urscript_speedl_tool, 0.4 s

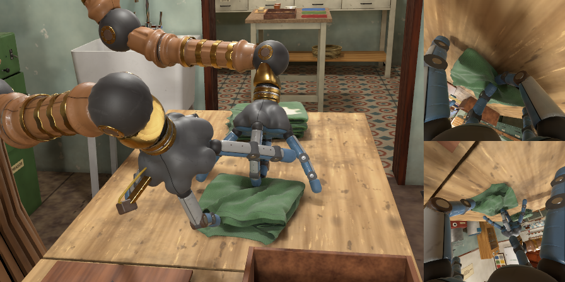R -17 370 834, 37 67 64, -6 -67 74, 119, tips 0 -69 179, 145 0 159, 0 69 179, -146 0 157. L 81 473 1045, -16 85 -51, 25 53 81, 0, tips 0 15 175, 125 0 173, 0 -5 169, -126 0 172. Camera 500, -1 34 94, 100 3 0

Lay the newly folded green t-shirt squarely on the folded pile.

speedl(in_tool([0.000, 0.000, 0.000, 0.00, 0.00, 0.00]), a=5) # right
rq_move(99) # right
set_thumb([0.000, 0.000, 0.000]) # right
set_index([0.000, 0.000, 0.000]) # right
set_middle([0.000, 0.000, 0.000]) # right
set_ring([0.000, 0.000, 0.000]) # right
speedl(in_tool([0.001, -0.003, -0.005, 0.00, 0.00, 0.00]), a=5) # left
rq_move(255) # left
set_thumb([0.000, -0.022, -0.007]) # left
set_index([-0.014, 0.000, 0.005]) # left
set_middle([0.000, 0.026, -0.015]) # left
set_ring([0.012, 0.000, 0.006]) # left
